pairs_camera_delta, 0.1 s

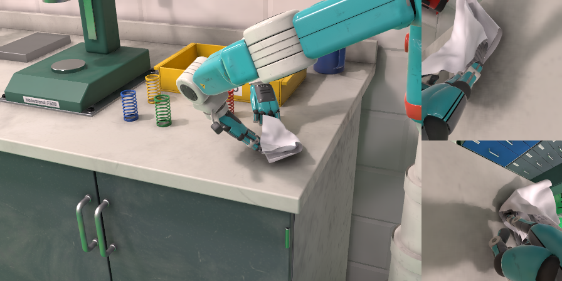R 114 -23 1084, 0 82 57, 23 55 -80, 0, tips 21 55 58, 17 92 67, 3 27 42, -7 24 39, -14 25 36. L 32 26 992, -18 86 47, -91 3 -42, 21, tips 37 -69 49, 18 -94 64, 2 -104 64, -11 -97 63, -26 -82 55. Camera 1324, -4 -89 -45

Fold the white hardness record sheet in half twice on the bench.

R: position x=+5 y=+0 z=+0 rotation rx=-0.6 ry=+0.7 rz=-0.2 thumb thumb_x=+0 thumb_y=+0 thumb_z=-1 index index_x=+0 index_y=+0 index_z=-1 middle middle_x=+0 middle_y=+0 middle_z=+0 ring ring_x=+1 ring_y=+0 ring_z=+1 little little_x=+1 little_y=-1 little_z=+0 | L: position x=-1 y=+3 z=+1 rotation rx=-0.6 ry=-0.3 rz=+1.0 grip=-15 thumb thumb_x=+0 thumb_y=+0 thumb_z=+0 index index_x=+0 index_y=+1 index_z=+1 middle middle_x=+4 middle_y=+8 middle_z=+9 ring ring_x=+0 ring_y=+0 ring_z=+0 little little_x=+0 little_y=+0 little_z=+1
